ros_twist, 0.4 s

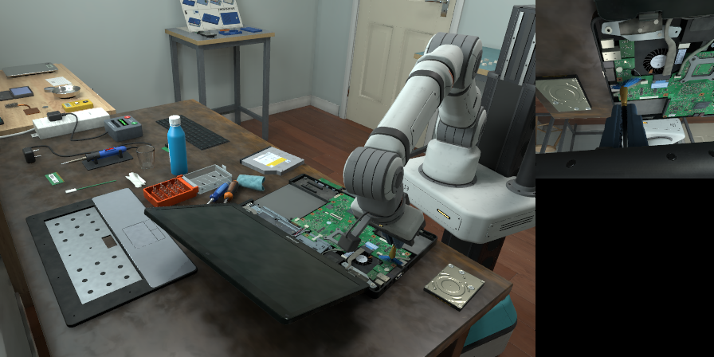R 529 311 78, -52 -20 -83, 36 -93 0, 6. Base. Camera 1002 771 546, -36 -79 -49, -91 40 2

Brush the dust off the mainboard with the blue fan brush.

twist: {linear: {x: -0.084, y: -0.034, z: 0.001}, angular: {x: 0.00, y: 0.00, z: 0.00}}
gripper: {position: 0.000}
cmd_vel: {linear: {x: 0.000, y: 0.000}, angular: {z: 0.000}}
